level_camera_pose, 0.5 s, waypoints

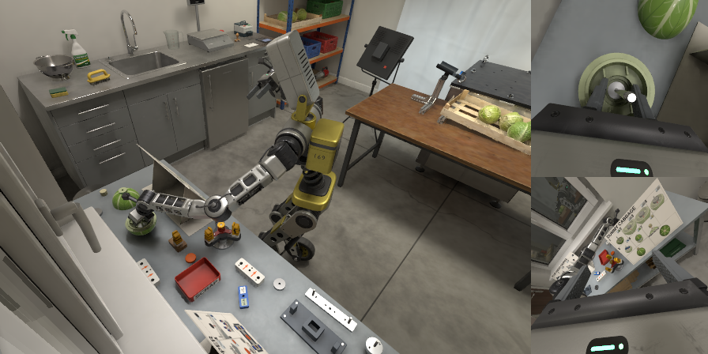R -27 557 1196, -65 50 -58, -40 43 81, 110. L -507 980 834, -43 86 26, 52 0 86, 41. Base. Camera 1041, 3 65 76, 100 -4 0
R493639549435550442460543581110 L373745458457586526552500586041 B500500500

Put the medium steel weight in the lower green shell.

L379732455457586526551500586041 B499500500
